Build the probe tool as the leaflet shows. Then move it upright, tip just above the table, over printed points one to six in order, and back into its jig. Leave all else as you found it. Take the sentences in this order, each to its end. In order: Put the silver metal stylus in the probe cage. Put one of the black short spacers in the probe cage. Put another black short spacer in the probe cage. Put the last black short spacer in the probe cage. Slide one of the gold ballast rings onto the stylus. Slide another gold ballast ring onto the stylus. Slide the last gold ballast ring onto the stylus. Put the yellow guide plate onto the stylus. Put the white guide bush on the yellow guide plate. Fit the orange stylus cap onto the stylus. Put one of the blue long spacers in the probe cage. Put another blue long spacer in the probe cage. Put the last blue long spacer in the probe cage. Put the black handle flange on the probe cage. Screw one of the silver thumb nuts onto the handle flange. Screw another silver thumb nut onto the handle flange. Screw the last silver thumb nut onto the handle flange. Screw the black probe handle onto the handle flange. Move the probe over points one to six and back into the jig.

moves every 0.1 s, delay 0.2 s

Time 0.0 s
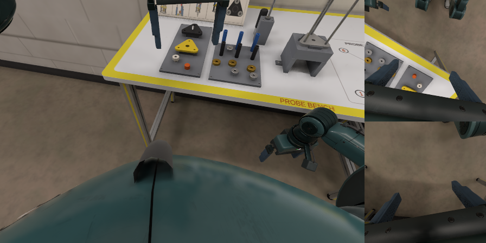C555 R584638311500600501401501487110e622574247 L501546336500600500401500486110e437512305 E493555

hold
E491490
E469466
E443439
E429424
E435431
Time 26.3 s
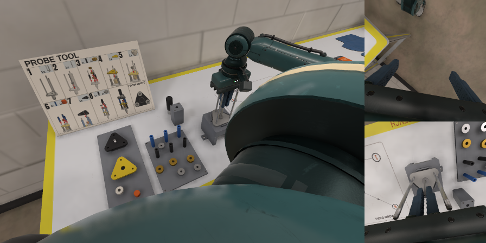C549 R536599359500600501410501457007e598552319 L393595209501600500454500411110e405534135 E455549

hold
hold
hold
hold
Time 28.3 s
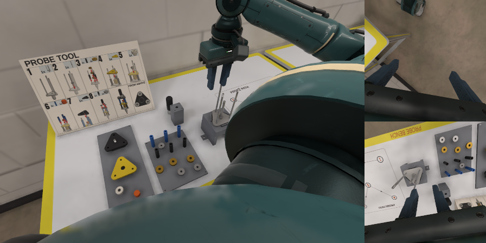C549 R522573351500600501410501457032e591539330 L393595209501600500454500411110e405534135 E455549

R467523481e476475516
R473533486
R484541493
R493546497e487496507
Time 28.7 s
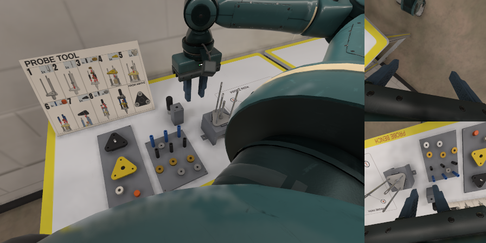C549 R507578342501600501410501457032e581524338 L393595209501600500454500411110e405534136 E455549

R498548499e487494506
R499548500e484492507
R500544501e479491508
R500540501e476490509
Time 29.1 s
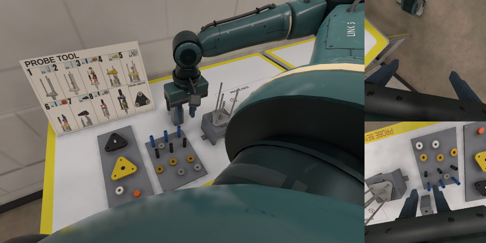C549 R502597340501600501410501457032e574521342 L393596209501600500454500411110e404534135 E455549

R500533500
R500525499e481497507
R500517500
R499511500e488496503
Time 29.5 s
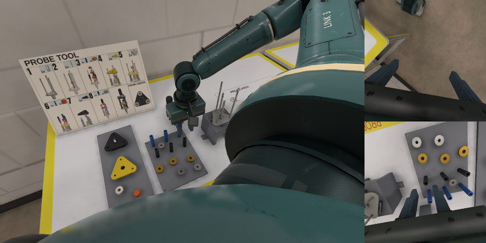C549 R502614340500600501410501457032e564517346 L393595209501600500454500411110e405534135 E455549

hold
hold
hold
hold
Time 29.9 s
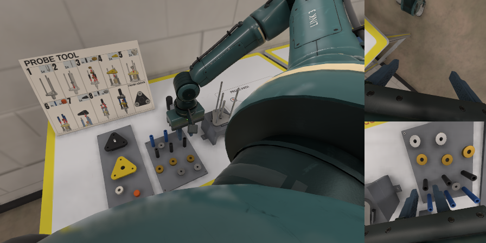C549 R502619340500600501410500457032e559515347 L393595209501600500454500411110e405534135 E455549

R500502501
R500503501
R500504501e494498502
R500505501
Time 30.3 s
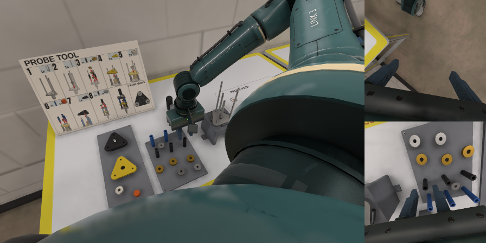C549 R502620340500600501410500457032e559515347 L393595209501600500454500411110e405534135 E455549

R500508501e489496502
R500510501
R500510501
R500510500e491502503
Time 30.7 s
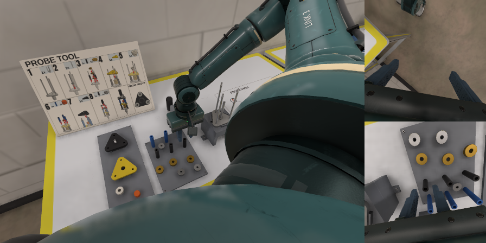C549 R502622340500600501410500457032e555515348 L393596209501600500454500411110e405534135 E455549

R500509500
R500507501e489497501
R500505500
Re491495500
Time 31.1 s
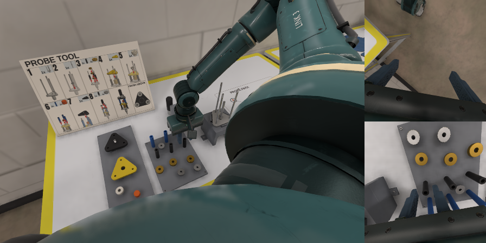C549 R502627341500600501410500457032e552516349 L393596209501600500454500411110e405534135 E455549

R500501500
hold
hold
R500499500500500500468
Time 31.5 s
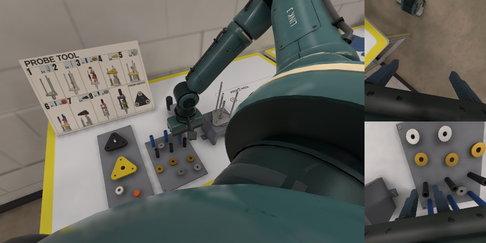C549 R502628341500600501410500457032e548514349 L393595209501600500454500411110e405534135 E455549

hold
R500500500
hold
hold
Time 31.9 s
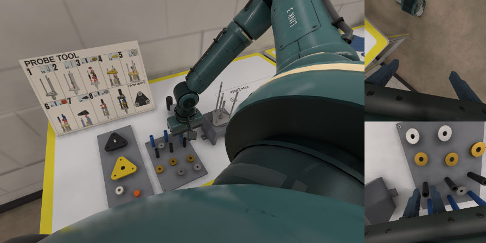C549 R502628341500600501410500457018e548514349 L393595209501600500454500411110e405534135 E455549

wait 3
R500497500
R500492500
R501484500
R501478500
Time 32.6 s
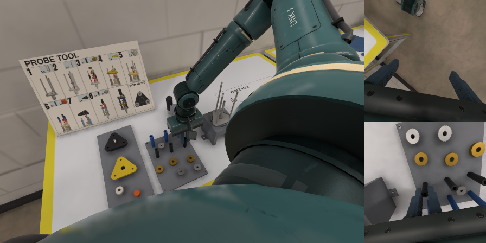C549 R502628341500600501410500457013e548514349 L393595209501600500454500411110e405534135 E455549

R500470500
R499463500
R500458501
R500456500
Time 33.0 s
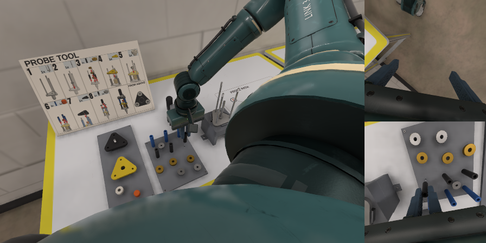C549 R502620341500600501410500457013e554509346 L393595209501600500454500411110e405534135 E455549

R500456500
R501456501
R500455500
R500455500
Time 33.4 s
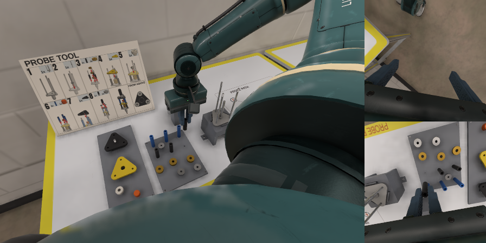C549 R502599341500600501410500457013e564502340 L393595209501600500454500411110e405534135 E455549

R501455501
R504456503
R512461510
R521468519
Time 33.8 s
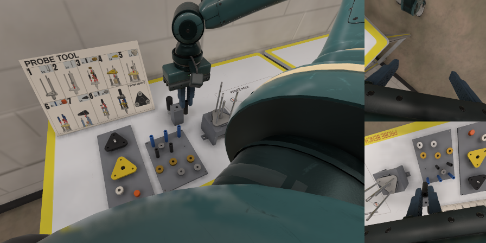C549 R502580341500600501410500457013e572498334 L393595209501600500454500411110e405534135 E455549

R529480525
R533491529
R535498530500500499500
R535501529e517517492
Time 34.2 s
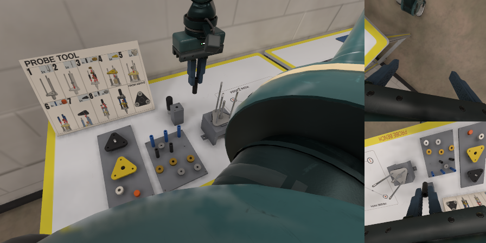C549 R510566348499600501410500457013e583502329 L393595209501600500454500411110e405534135 E455549

R533502529
R530502528
R524507522
R517512515
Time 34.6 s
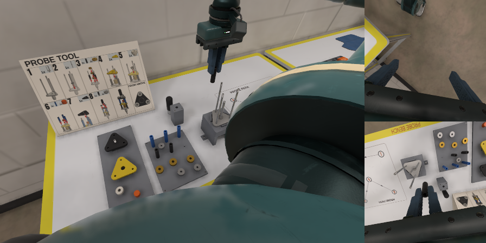C549 R524566360499600500410499456013e591511326 L393595209501600500454500411110e405534135 E455549

R509512508
R504509503
R501505501
R500502500
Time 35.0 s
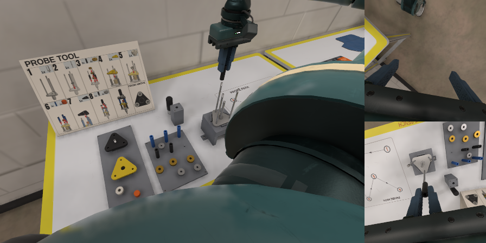C549 R531569367500600500410500456013e592511324 L393596209501600500454500411110e405534135 E455549

hold
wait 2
R501500498
R501501498
hold
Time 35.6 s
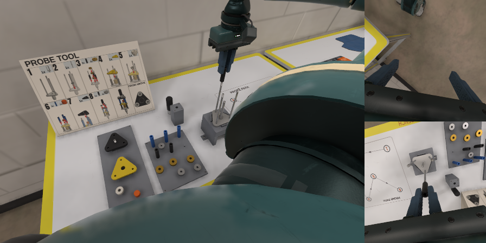C549 R532571367500600501410500457013e592511324 L393596209501600500454500411110e405534135 E455549

R500502500
R500503500
R500503500
R500502500
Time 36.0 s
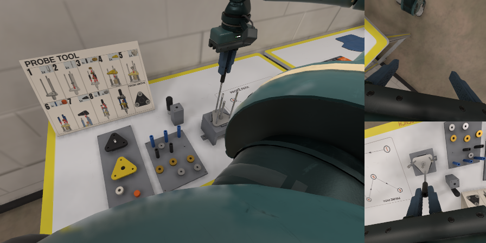C549 R532571367500600501410500457013e593510324 L393596209501600500454500411110e405534135 E455549

R500503500
R500504499
R500503499
R500502500
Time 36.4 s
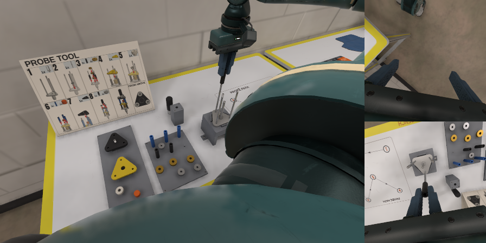C549 R532573367500600501410500457013e593511324 L393596209501600500454500411110e405534135 E455549

R500502500
R500503500
R500504500
R500505500
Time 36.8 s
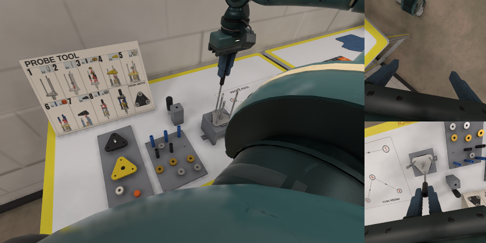C549 R532574367500600501410500457013e593511324 L393596209501600500454500411110e405534135 E455549

R500505500
R500506500
R500500500
hold
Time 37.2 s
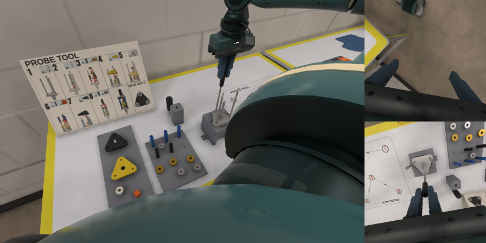C549 R532575367500600501410500457013e593511324 L393596209501600500454500411110e405534136 E455549

hold
R500500500
hold
hold
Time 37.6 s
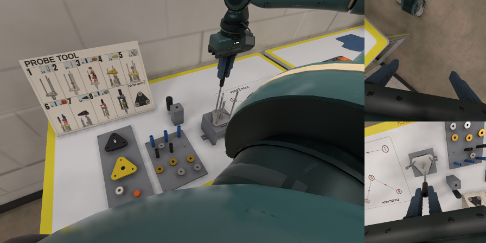C549 R532575367500600501410500457013e593511324 L393595209501600500454500411110e405534135 E455549

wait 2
R500502500
R500503500
R500503500
R500502500
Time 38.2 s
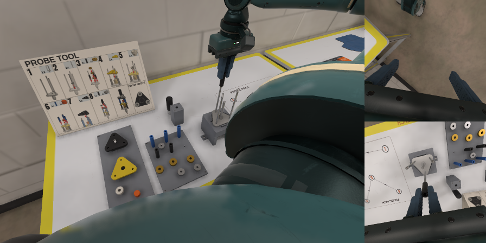C549 R532575367500600501410500457013e593511324 L393596209501600500454500411110e405534135 E455549

R500502500
R500502500
R500502500
R500503500
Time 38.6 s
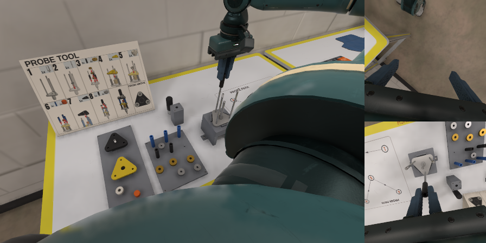C549 R532576367500600501410500457013e593512324 L393596209501600500454500411110e405534135 E455549

R500504499
R500505499
R500505500
R500506500
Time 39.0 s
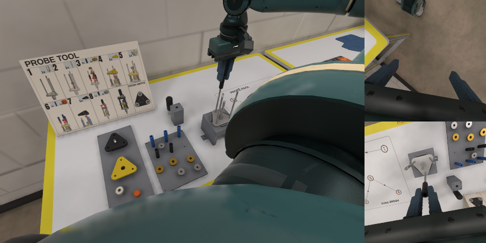C549 R532578367500600501410500457013e592512324 L393596209501600500454500411110e405534135 E455549

R500506500
R500506500
R500506500
R500506500
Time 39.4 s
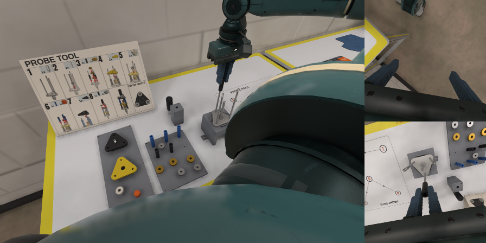C549 R532580367500600501410500457013e592512325 L393596209501600500454500411110e405534135 E455549

R500505500
R500505500
R500506500
R500506500
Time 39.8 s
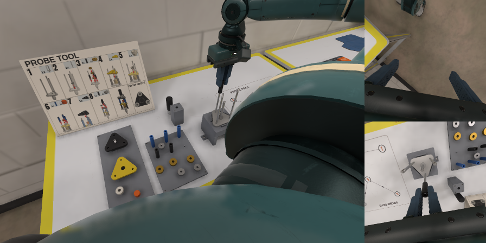C549 R532583367500600501410500457013e592513325 L393596209501600500454500411110e405534135 E455549

R500506500
R500506500
R500506500
R500505500
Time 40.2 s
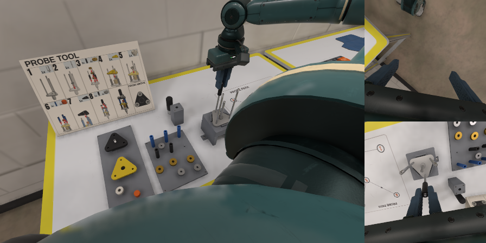C549 R532585367500600501410500457013e592514326 L393596209501600500454500411110e405534135 E455549

R500505500
R500506500
R500506500
R500506500
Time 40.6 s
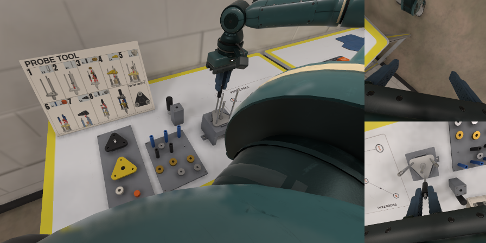C549 R532588367500600501410500457013e592514326 L393596209501600500454500411110e405534135 E455549

R500506500
R500506500
R500506500
R500505500
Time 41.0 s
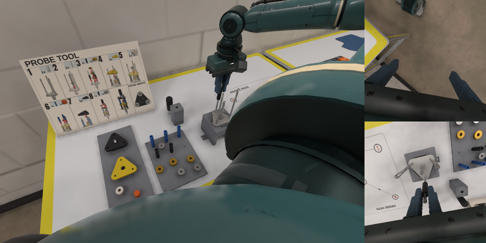C549 R532590367500600501410500457013e592515327 L393596209501600500454500411110e405534135 E455549

R500505500
R500506500
R500506500
R500506500
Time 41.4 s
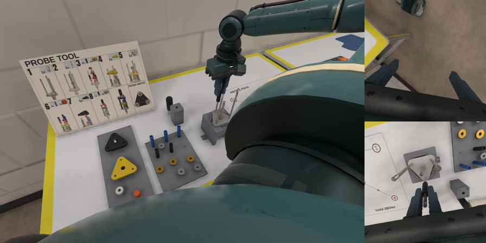C549 R532593367500600501410500457013e592516327 L393596209501600500454500411110e405534135 E455549

R500506500
R500506500
R500506500
R500506500
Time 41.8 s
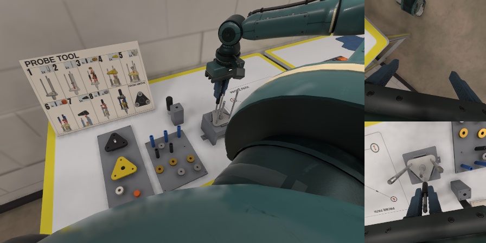C549 R532595367500600501410500457013e591517328 L393596209501600500454500411110e405534135 E455549

R500505500
R500505500
R500505500
R500505500
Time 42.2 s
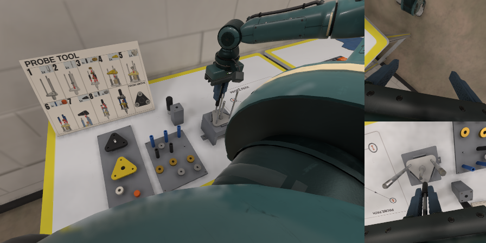C549 R532598367500600501410500457013e591518328 L393596209501600500454500411110e405534135 E455549

R500504500
R500503500
hold
hold
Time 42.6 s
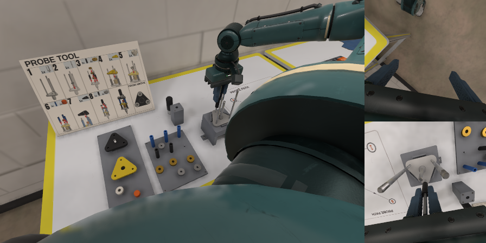C549 R532600367500600501410500457013e591519329 L393596209501600500454500411110e405534135 E455549

hold
R500500500500500500514
R500500500500500500513
hold
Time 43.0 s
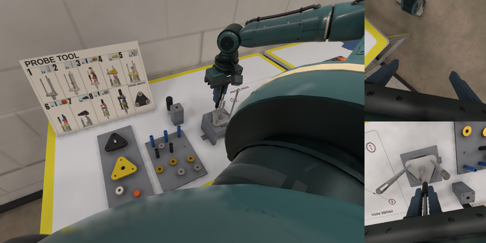C549 R532600367500600501410500457014e591519329 L393596209501600500454500411110e405534135 E455549

hold
hold
hold
R500496500
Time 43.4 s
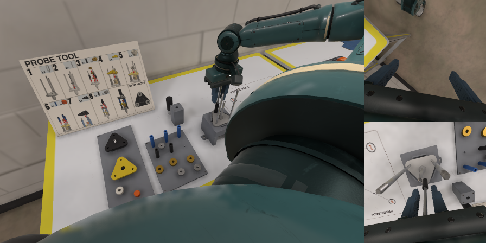C549 R532600367500600501410500457026e591519329 L393596209501600500454500411110e405534135 E455549

R500490500
R500483500
R500478500
R500470500
R500464500
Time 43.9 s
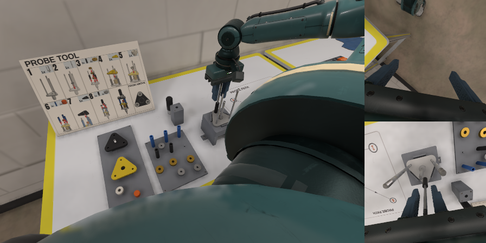C549 R532596367500600501410500457026e591518328 L393596209501600500454500411110e405534135 E455549

R498459500
R494460497
R483472487
R472487478500500499506
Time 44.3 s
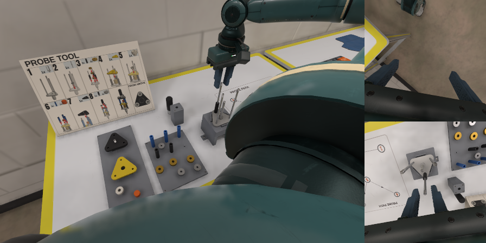C549 R532584367500600501410500457026e592513325 L393596209501600500454500411110e405534135 E455549

R468495476e490522518
R470497479e488509515
R471499478
R468500475
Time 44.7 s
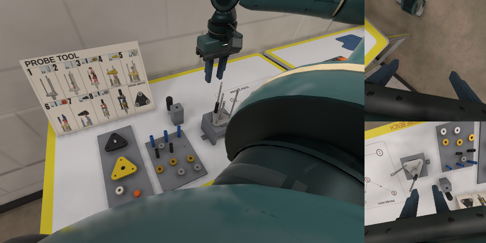C549 R522573359501600501410501457032e590518329 L393595209501600500454500411110e405534135 E455549

R465501473
R463501473
R464503473
R465510473
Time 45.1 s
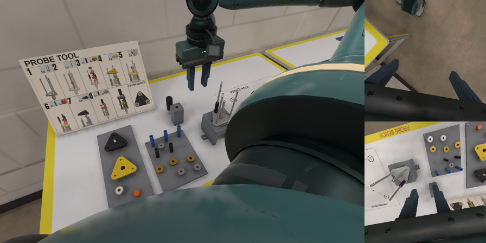C549 R509573349502600501410502457032e580507333 L393595209501600500454500411110e405534135 E455549

R469519476
R476530482
R484538489
R492542494
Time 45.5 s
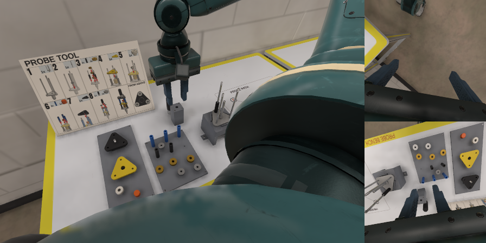C549 R494577337502600501410502457032e563495337 L393595209501600500454500411110e405534136 E455549

R498544498
R501545500
R501544501500500501500
R499540501
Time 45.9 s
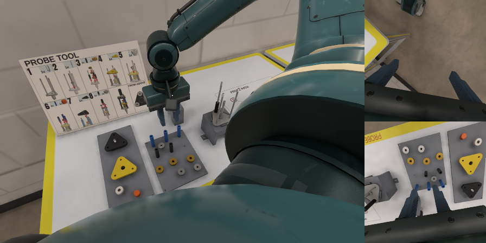C549 R490595333501600501410502457032e550496342 L393595209501600500454500411110e405534135 E455549

R499535500
R500530500
R500523501
R499515501
